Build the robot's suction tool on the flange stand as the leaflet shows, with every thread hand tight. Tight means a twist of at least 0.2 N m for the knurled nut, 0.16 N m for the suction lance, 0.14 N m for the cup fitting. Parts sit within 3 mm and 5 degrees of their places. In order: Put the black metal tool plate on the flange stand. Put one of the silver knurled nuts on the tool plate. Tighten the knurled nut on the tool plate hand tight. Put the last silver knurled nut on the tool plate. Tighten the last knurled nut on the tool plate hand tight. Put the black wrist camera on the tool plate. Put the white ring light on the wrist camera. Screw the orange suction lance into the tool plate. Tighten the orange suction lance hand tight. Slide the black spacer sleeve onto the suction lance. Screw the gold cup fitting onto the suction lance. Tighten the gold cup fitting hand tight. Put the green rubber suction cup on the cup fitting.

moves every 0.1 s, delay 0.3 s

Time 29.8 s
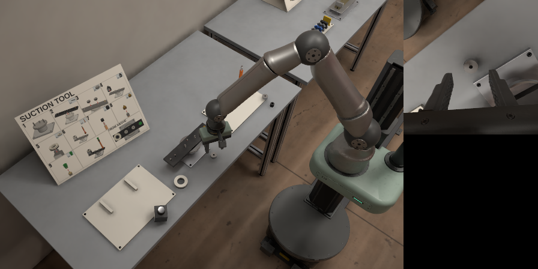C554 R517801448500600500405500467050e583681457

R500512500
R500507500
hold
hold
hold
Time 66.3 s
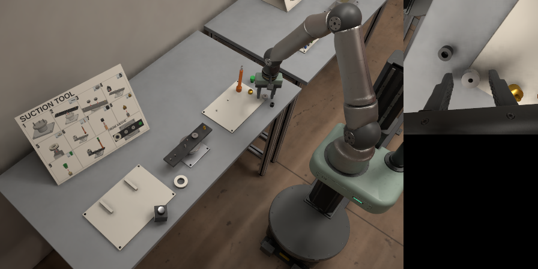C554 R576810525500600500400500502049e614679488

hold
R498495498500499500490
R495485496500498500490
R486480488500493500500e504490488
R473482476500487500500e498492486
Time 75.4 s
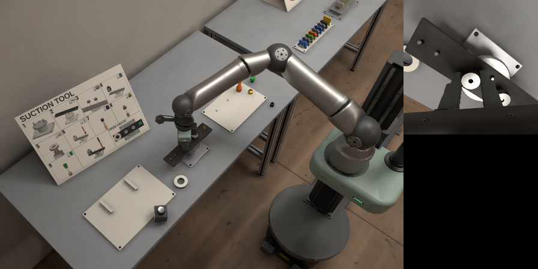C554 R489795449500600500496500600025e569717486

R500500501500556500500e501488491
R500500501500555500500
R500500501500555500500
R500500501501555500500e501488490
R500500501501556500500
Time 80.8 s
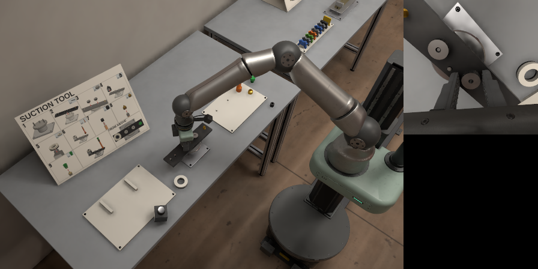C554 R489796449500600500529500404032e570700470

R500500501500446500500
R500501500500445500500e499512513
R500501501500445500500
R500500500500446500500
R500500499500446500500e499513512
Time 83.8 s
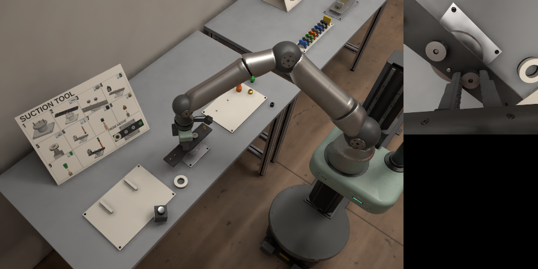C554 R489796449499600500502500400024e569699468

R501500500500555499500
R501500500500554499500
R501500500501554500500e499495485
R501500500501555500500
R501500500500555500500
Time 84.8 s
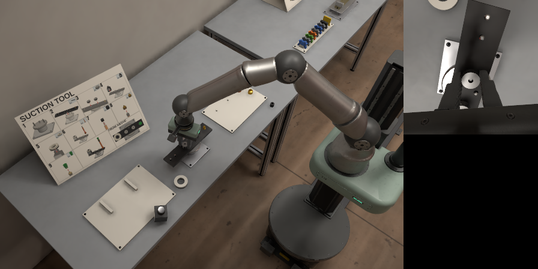C554 R489796449500600500412500547024e568693450

R500500500501532500500
hold
R500500500500501500500
hold
R500500500500496500510
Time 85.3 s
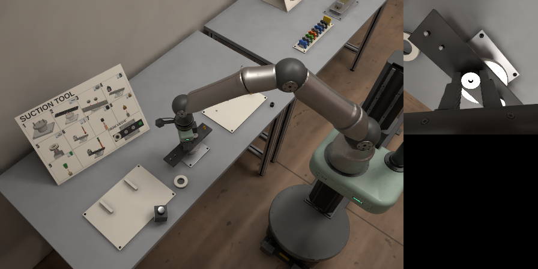C554 R489796449500600500482500598024e567693441

R500500500500477500507
R500500500500456500500
R500500500500447500500
R500500500500446500500e501501518
R500500500500445500500
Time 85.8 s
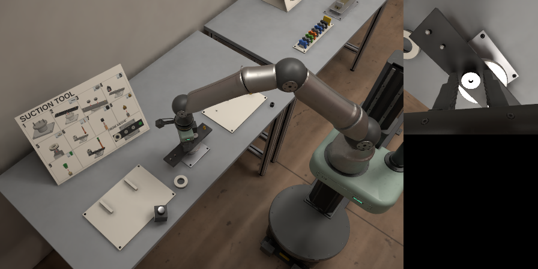C554 R489796449500600500468500595033e567693442

R500500501500445500500
R500501500500445500500e501504517
R500501500500445499500
R501500500500446499500
R500499499499446500500e502504518
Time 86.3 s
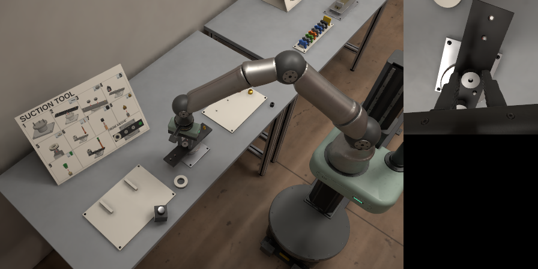C554 R489796449500600500402500522031e568693451

R500500500499446500500
R500501501500445500500
R500500499500445500500e501507517
R500500500500446500500
R500500501500446500500
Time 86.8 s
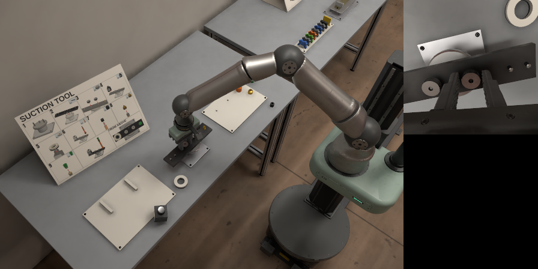C554 R489796449500600500432500427031e569696460

R500500499500445500500e500509516
R500500500500445500500
R500501501500445500500
R500500500500446500500e500511515
R500500500500446499500
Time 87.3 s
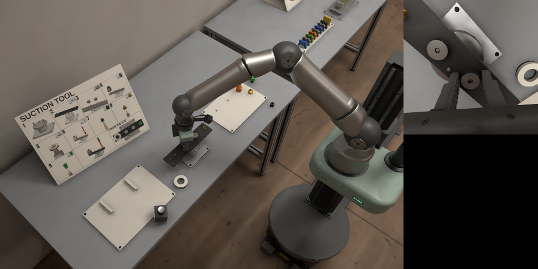C554 R489796449500600500529500404031e569700469

R500500500500445500500
R500500499500445500500e500512514
R500500500500446500500
R500501500500446500500
R500500500500445500500e500512511
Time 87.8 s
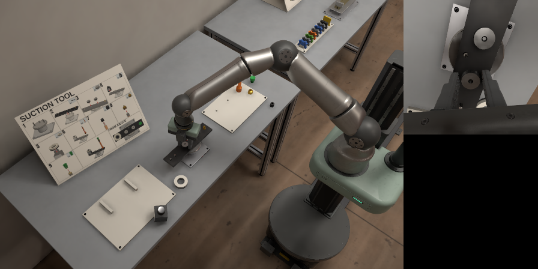C554 R489796449500600500597500477031e570705476

R500500501500445500500
R500500501500446500500
R500500500500445500500e499513510
R500501499500445500500
R500500500500453500484
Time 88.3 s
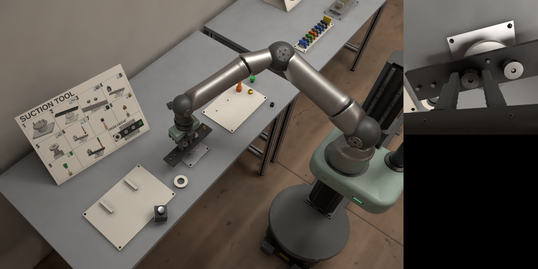C554 R489796449500600500569500572031e569712483

R500500500500491500500e500502501
R500500500500533500500
R500500500500552500500e500491493
R500500500500555500500
R500500500500555500500
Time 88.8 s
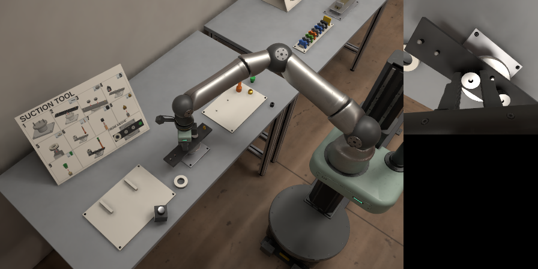C554 R489796449500600500501500600025e569717486

R500500501500555500500e500488490
R500500501500555500500
R500500501500555500500e500489489
R500500501501555500500
R500500501501555500500e500489488
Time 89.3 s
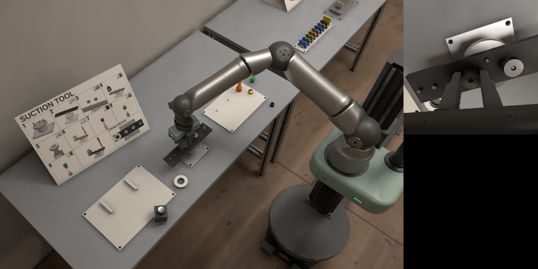C554 R489796449500600500586500552025e569710481

R500500501501555500500
R501500501500554500500
R501500501500554500500
R501500501500555499500e499491486
R501500500501555499500
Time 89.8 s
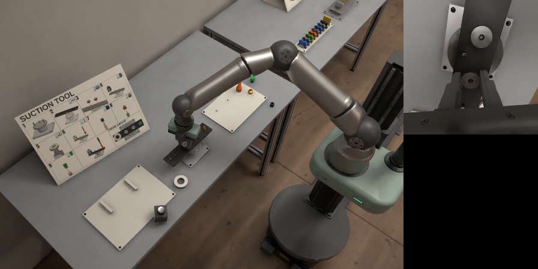C554 R489796449500600500587500452025e569704475

R501500500501555499500e499493486
R501500500500555500500
R501500500500555500500
R501500500500554500500
R501500500500554499500e499494485
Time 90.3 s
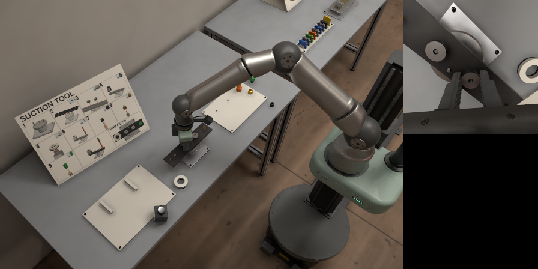C554 R489796449500600500502500400025e569699467

R501500500500555499500
R501500500500555500500
R501500500501555500500e499496484
R501500500501555500500
R500500500500554500500
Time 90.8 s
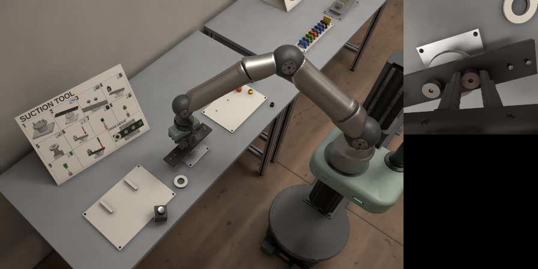C554 R489796449500600500415500447025e569695458

R500500500500554500500
R500500500500555500500e498498484
R500500500500555499500
R500500500500554499500
R500499500500550500500e499500486
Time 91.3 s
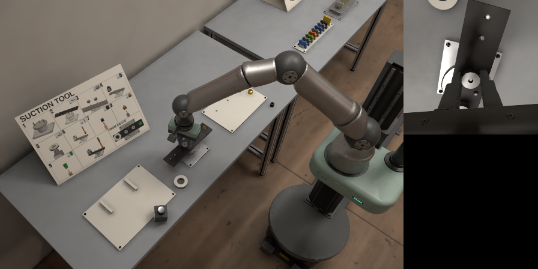C554 R489796449500600500412500547025e568693449

R500499500501532500500
hold
hold
R500499500500500500500
hold
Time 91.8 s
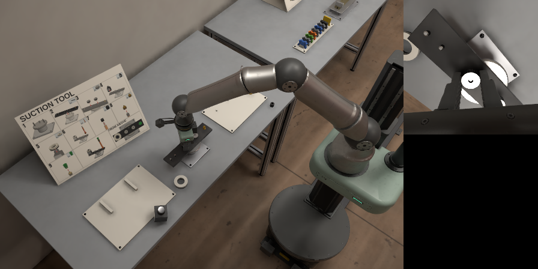C554 R489796449500600500481500598025e567693441

R500499500500496500510
R500499500500477500507
R500500500500456500500
R500501500500447500500e501501518
R500501500500445500500
R500500501500445500500
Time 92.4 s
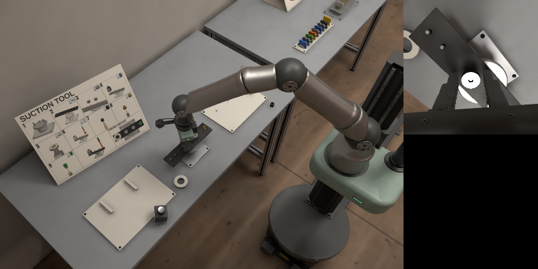C554 R489796449500600500468500595032e567693442

R500500500500446500500
R500500500500446500500e501503518
R501500500500445499500
R501500500500445499500
R500500500499446500500
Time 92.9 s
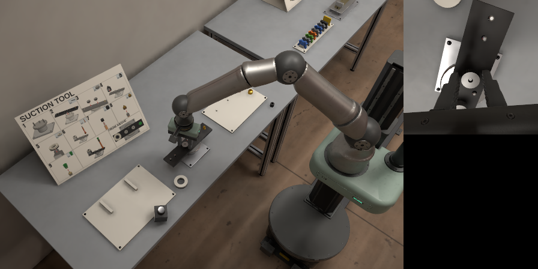C554 R489796449500600500402500522032e568693451

R500500500499446500500e501507519
R500501500500445500500
R500501500500445500500
R500500500500446500500e500508517
R500500500500446500500
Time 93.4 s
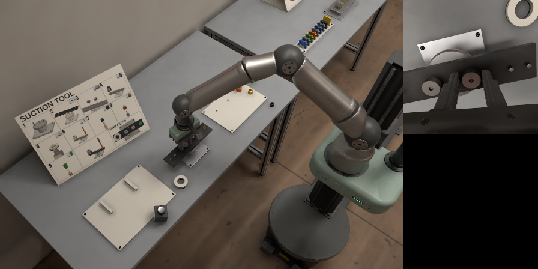C554 R489796449500600500432500427032e569696460

R500500500500445500500
R500500500500445500500
R500501500500446499500e499512516
R500500500500445500500
R500500500500445500500
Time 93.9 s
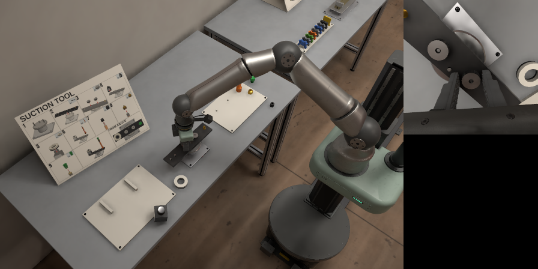C554 R489796449499600500529500404032e569700469

R500500500500446500500e500512513
R500500500500446500500
R500500501500445500500
R500500499500445500500e499513512
R499501500500445500500
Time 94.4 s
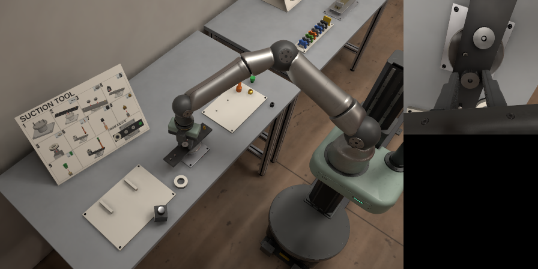C554 R489796449500600500597500477032e569706477

R500500501500445500500
R500500500500446500500e499513510
R500500500500446500500
R500501500500445500500
R500500500500453500483e499512508
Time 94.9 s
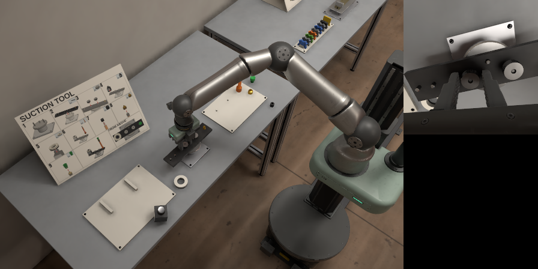C554 R489796449500600500569500572032e569712483

R500500500500492500500
R500500500500533500500
R500500500500551500500
R500500500500555500500e500489492
R500500500500555500500
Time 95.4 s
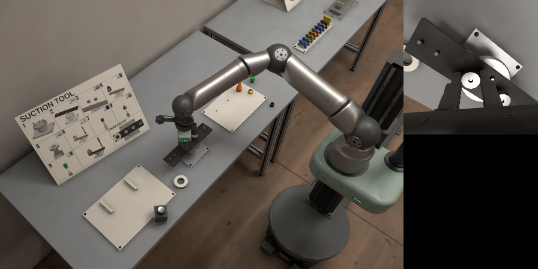C554 R489796449500600500502500600025e569717487

R500500500500555500500
R500500500500555500500e500488489
R500500500500555500500
R500500501501555500500e500489489
R500500501501555500500
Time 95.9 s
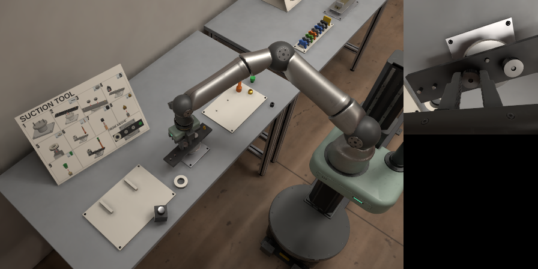C554 R489796449500600500586500551025e569711482

R500500500500555500500
R500500500500554500500
R501500500500554500500e500491487
R501500500500555500500
R501500500500555500500
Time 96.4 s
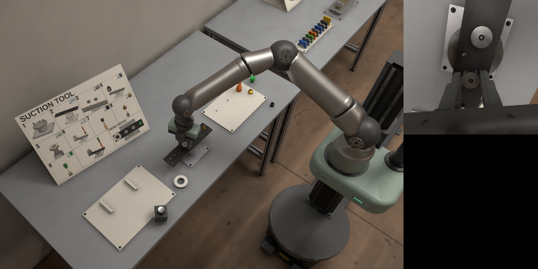C554 R489796449500600500588500452025e569704475

R501500500500555499500e499492486
R501500500500555499500
R501500500500555499500
R501500500500554500500e499493485
R501500500500554500500
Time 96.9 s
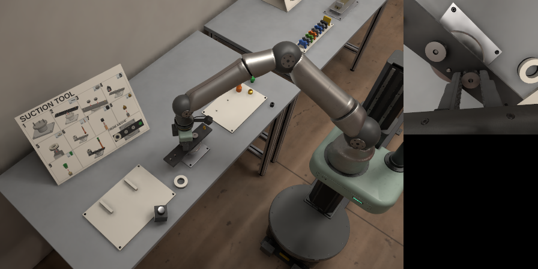C554 R489796449499600500502500400025e569699467

R501500500500555499500
R501500500500555499500e499496484
R501500500501555500500
R500500500501555500500
R500500500500555500500e498497485
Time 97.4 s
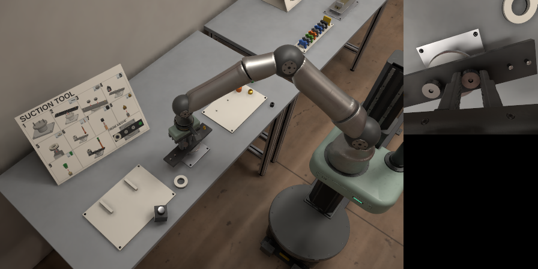C554 R489796449500600500415500447025e569695458

R500500500500555500500
R500500500500556500500
R500500499500552500500e499499486
R500500500500532500500
R501500501500512500500
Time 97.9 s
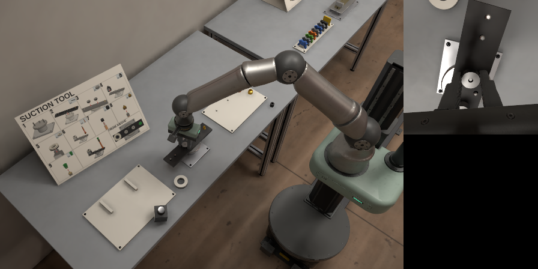C554 R489796449500600500411500546025e568693449

R500500500
hold
hold
hold
hold
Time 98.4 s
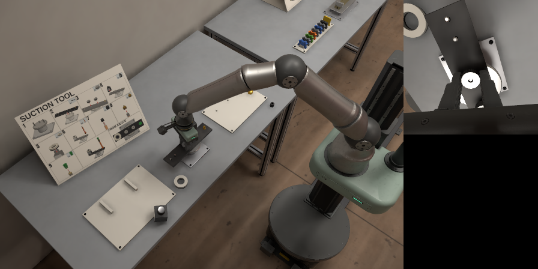C554 R489796449500600500444500583025e568693446

R500501500
hold
hold
R500501500500511500500
R500501500500520500500
R500501500500516500500
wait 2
R500501500500511500500
R500501500500520500500
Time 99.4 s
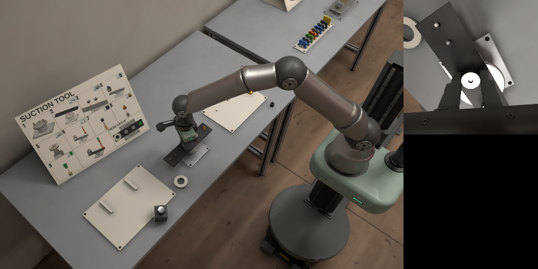C554 R489796449500600500460500592025e568693444

R500501500501514500500
R500500500500505500500
hold
R500500500500501500500
R500500500500501500510
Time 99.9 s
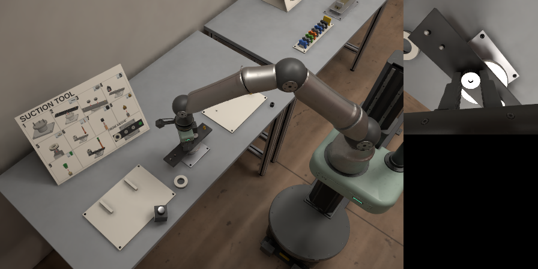C554 R489796449500600500478500597024e567693442

hold
hold
hold
R500500500500496500500
R500500500500478500500
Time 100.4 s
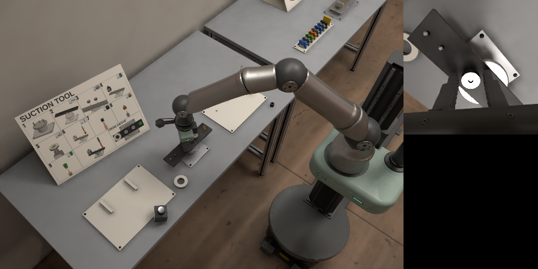C554 R489796449500600500479500598034e567693442

R500499500500459500500e501500514
R500498500500451500500
R500498500500449500500
R500498499500449500500e501502517
R500499500500449500500
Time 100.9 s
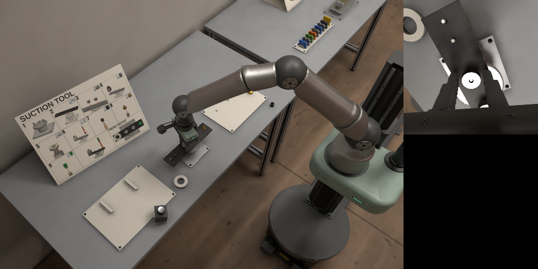C554 R489796449500600500441500581034e568693444

R500499501500449500500
R500499500500449499500
R500498500500449499500e501504517
R500498500500448500500
R500498500500449500500
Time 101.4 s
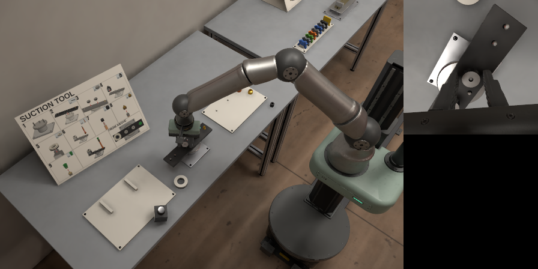C554 R489795449500600500400500497034e569693453

R500499500500449500500
R500499500499449500500e501507517
R500498500500449499500
R500498500500449500500
R500498500500449500500e501507516
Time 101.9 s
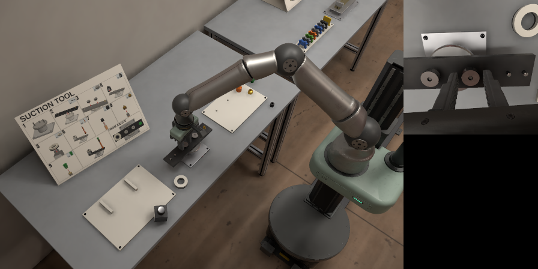C554 R489794449499600500447500415034e570695461

R500499501500449500500
R500499500500449500500
R500499499500448500500
R500499500500448499500e500511515
R500498500500449499500
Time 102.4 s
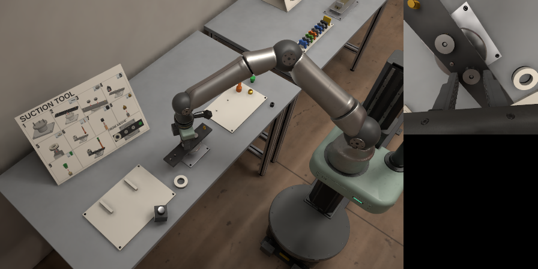C554 R489793449499600500540500409034e570699469

R500498500500449500500
R500499500500449500500e500511513
R500499501500449500500
R500499500500449500500
R500498499500449500500
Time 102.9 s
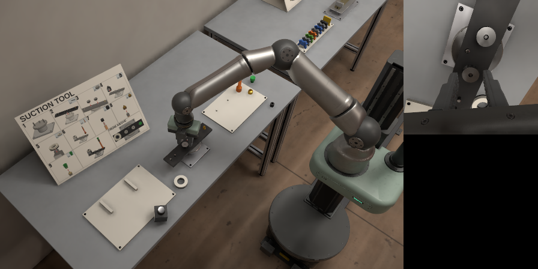C554 R489792449500600500599500483034e570704476

R500499500500449500500e500512511
R500499501500449500500
R501498500500449499500
R500498499499452500500e499511508
R500500500499470500500
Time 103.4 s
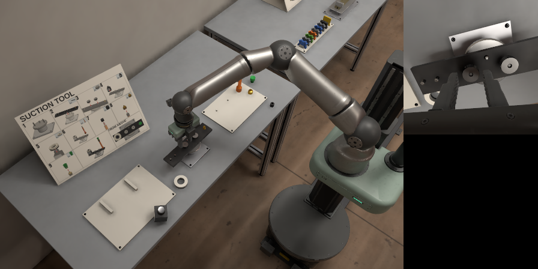C554 R489791449500600500569500572034e570710482

R500500501500490500500
hold
hold
R498496492501498504500
R496491482503496508534
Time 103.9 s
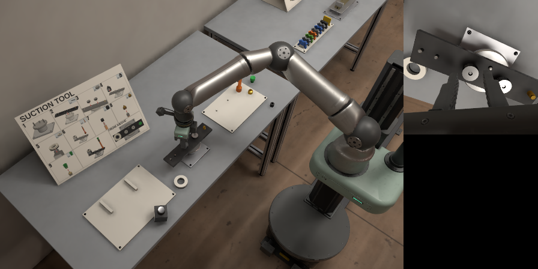C554 R489791449500600500520500598034e570714485

R495491474504495512500
R493495469504495515500e504484492
R493497467504494517500e503485490
R493498465504494517500e501485486
R493500465503494516500
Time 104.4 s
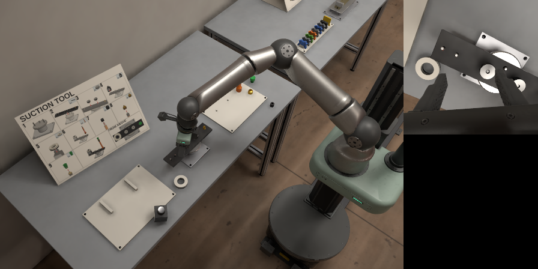C554 R487788441486599504515498599068e571709483

R493500465503494516500
R493501465503494517500
R493500464502493517500e496492480
R493500464502493517500e494496482
R493501464501494517500e492499481
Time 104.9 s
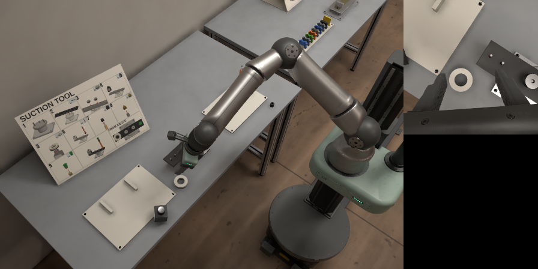C554 R483787422456589508505494600068e571701475

R494500463501494517500e490504482
R494500464501493517500e488509484
R494500463500493517500e486513486
R494499463500494517500e484517486
R495499464499494516500e484519486
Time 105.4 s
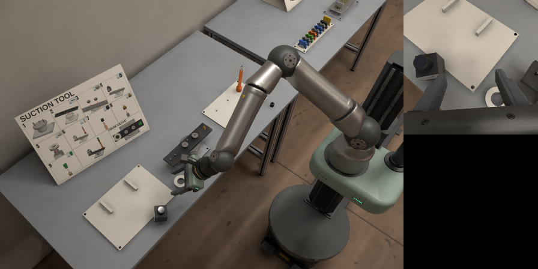C554 R479788402429570503495490599068e567700464

R495499468499494514500e485520487
R497499481500497509500
R499500494500499504500
hold
hold
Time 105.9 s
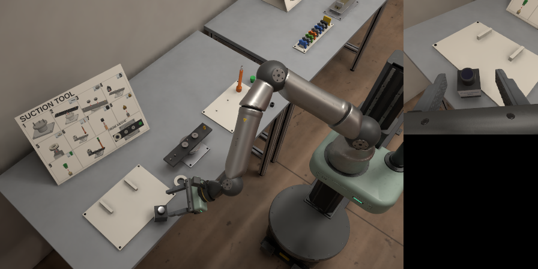C554 R476788383413548494487488598068e559709456

hold
hold
R493513500501500499500
R486525499501501499500
R483530500e487526494
R484528501e488527496
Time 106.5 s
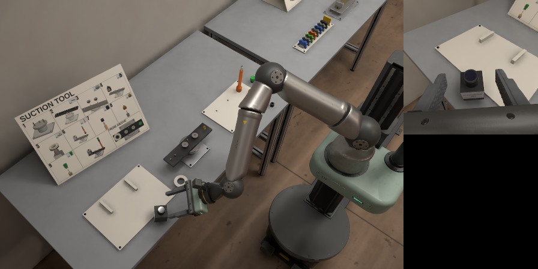C554 R476788383412546494487488598068e558710455

R485526502e491522497
R487521500e493518497
R492513500e496511498
R496507501e498506499
R499503501e499503500
